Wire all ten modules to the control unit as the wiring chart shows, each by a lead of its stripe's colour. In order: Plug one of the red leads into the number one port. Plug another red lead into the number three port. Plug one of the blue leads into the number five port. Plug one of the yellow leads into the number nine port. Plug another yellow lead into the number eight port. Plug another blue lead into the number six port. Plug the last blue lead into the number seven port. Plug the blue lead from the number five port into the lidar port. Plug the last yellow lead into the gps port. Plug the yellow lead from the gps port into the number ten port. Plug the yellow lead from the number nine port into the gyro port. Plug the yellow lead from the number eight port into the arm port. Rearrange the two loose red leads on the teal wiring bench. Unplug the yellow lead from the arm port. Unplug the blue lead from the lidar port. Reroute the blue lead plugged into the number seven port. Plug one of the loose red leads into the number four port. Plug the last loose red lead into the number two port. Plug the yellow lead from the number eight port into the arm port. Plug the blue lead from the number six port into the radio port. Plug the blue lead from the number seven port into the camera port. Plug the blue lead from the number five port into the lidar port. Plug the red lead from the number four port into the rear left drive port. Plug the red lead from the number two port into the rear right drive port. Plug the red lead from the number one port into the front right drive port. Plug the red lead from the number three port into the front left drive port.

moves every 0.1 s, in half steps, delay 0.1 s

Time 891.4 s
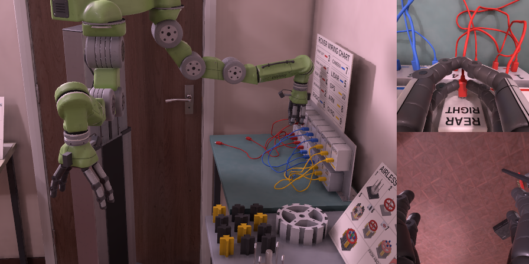C522 R425658530496600500594504466126t518426647i518574647m482574647r482426647e425623603 L607698767496600500482499598000t519501646i518495647m482489646r482512646e534633749

L512496502
L512498502
L512496502
hold
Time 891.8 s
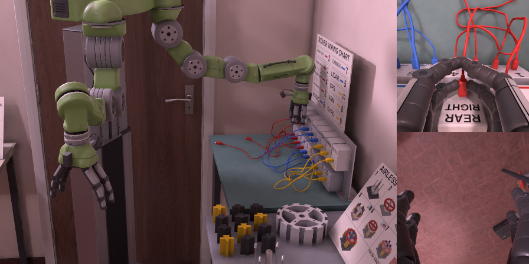C522 R425658530496600500594504466126t518426647i518574647m482574647r482426647e425623603 L608698767495600500482499598000t519501646i518495647m482489646r482512646e536632749

L510496500
hold
L510496502498500496500
hold
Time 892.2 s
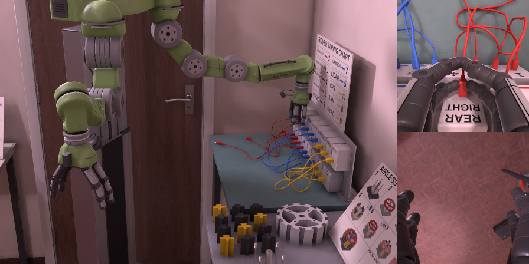C522 R425658530496600500594504466126t518426647i518574647m482574647r482426647e425623603 L608698767495600500482499598000t519501646i518495647m482489646r482512646e536632749

hold
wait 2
L508496500
L506496500
L504496500
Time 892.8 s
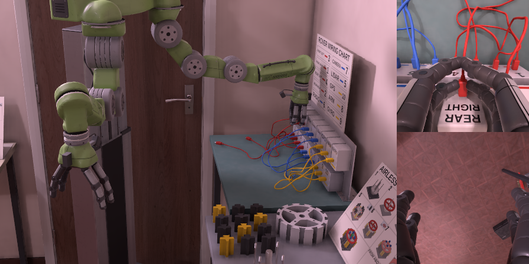C522 R425658530496600500594504466126t518426647i518574647m482574647r482426647e425623603 L608698767496600500482500598000t519501646i518495647m482489646r482512646e535632749

L502496500
L498496500
L496498498500500500500
L496498498
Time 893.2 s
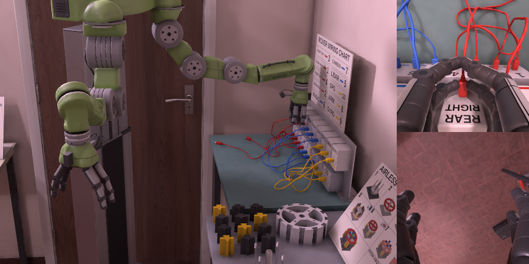C522 R425658530496600500594504466126t518426647i518574647m482574647r482426647e425623603 L608699767496600500482500598000t519501646i518495647m482489646r482512646e534633749

L494498500
L492498500
hold
hold
